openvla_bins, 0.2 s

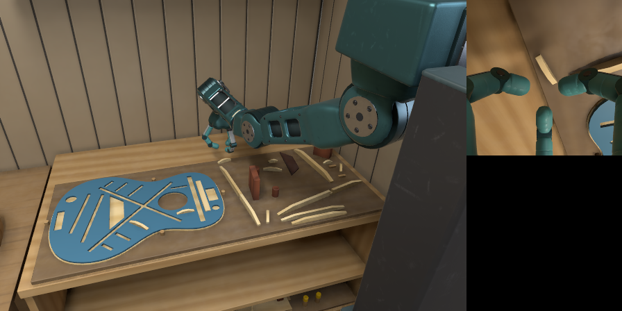R -32 -24 1197, 0 86 52, -51 44 -74, 33, tips 0 -25 137, 22 12 136, -21 12 136. Base. Camera 665, 0 -85 -52

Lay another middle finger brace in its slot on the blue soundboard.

127 130 129 128 128 128 48 128 129 128 128 128 128 128 128 128 128 128 128
